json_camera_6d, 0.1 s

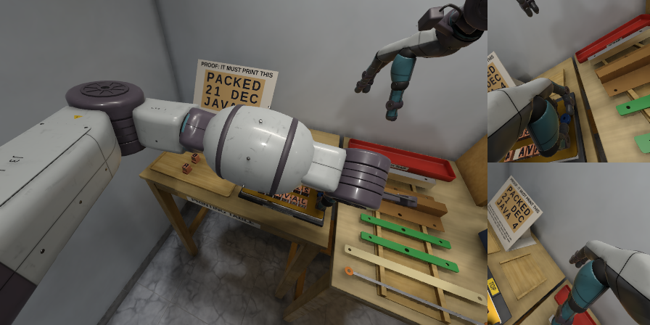R 343 -165 489, 0 70 72, -5 -71 70, 119, tips 21 -14 152, 30 130 154, 6 130 154. L 224 101 542, 0 69 72, -19 71 -68, 2, tips 13 -40 133, 37 -69 134, 9 -55 90. Base. Head -3 46. Camera 490, 0 -70 -72
{"right": {"position": [0.343, -0.165, 0.489], "rotation": [-0.999, 0.036, -0.035, -0.050, -0.715, 0.698], "gripper": 0.119, "thumb": [0.021, -0.014, 0.152], "index": [0.030, 0.130, 0.154], "middle": [0.006, 0.130, 0.154]}, "left": {"position": [0.224, 0.101, 0.542], "rotation": [0.982, 0.139, -0.129, -0.189, 0.706, -0.682], "gripper": 0.002, "thumb": [0.013, -0.040, 0.133], "index": [0.037, -0.069, 0.134], "middle": [0.009, -0.055, 0.090]}, "base": [0.000, 0.000, 0.000], "head": [-0.050, 0.800]}

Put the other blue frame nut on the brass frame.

{"right": {"position": [0.343, -0.165, 0.490], "rotation": [-0.999, 0.036, -0.035, -0.050, -0.714, 0.698], "gripper": 0.119, "thumb": [0.021, -0.013, 0.152], "index": [0.030, 0.130, 0.154], "middle": [0.006, 0.130, 0.155]}, "left": {"position": [0.223, 0.100, 0.545], "rotation": [0.982, 0.138, -0.129, -0.189, 0.706, -0.683], "gripper": 0.005, "thumb": [0.008, -0.039, 0.133], "index": [0.041, -0.074, 0.135], "middle": [0.009, -0.055, 0.089]}, "base": [0.000, 0.000, 0.000], "head": [-0.050, 0.800]}
